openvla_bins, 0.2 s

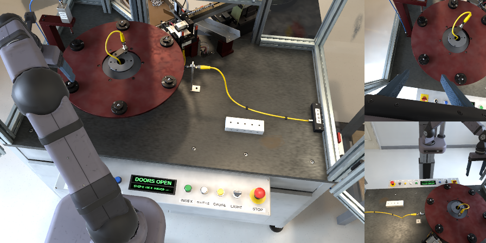R -405 -147 1021, 0 27 96, 99 12 -4, 95. Camera 1907, 1 -52 -85

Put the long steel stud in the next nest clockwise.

129 135 117 128 129 127 225
